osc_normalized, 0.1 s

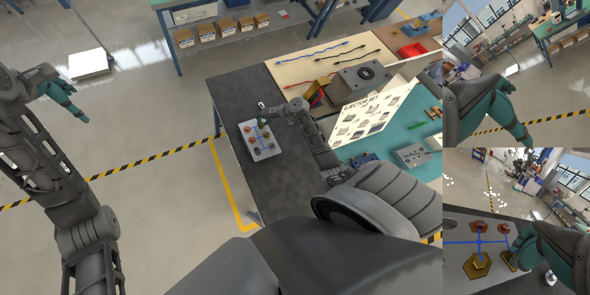R 388 -465 59, 2 6 -100, 80 60 5, 8, tips 15 35 124, 24 58 125, 6 58 125, -10 43 55. L 642 154 478, 0 0 -100, -100 0 0, 96, tips 15 12 123, 21 -106 124, 4 -106 125, -13 -107 122. Base. Camera 202 -30 835, 25 -18 -95, -59 -81 0

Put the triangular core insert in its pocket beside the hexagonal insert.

[0.000, 0.001, -0.008, 0.000, 0.000, 0.000, 1.00, 0.000, 0.000, 0.000, 0.000, 0.000, 0.000, 0.000, 0.000, 0.000, 0.000, 0.000, 0.000, 0.000, 0.000, 0.000, 0.000, 0.000, 0.000, -1.00, 0.000, 0.000, 0.000, 0.000, 0.000, 0.000, 0.000, 0.000, 0.000, 0.000, 0.000, 0.000, 0.000, 0.000, 0.000]
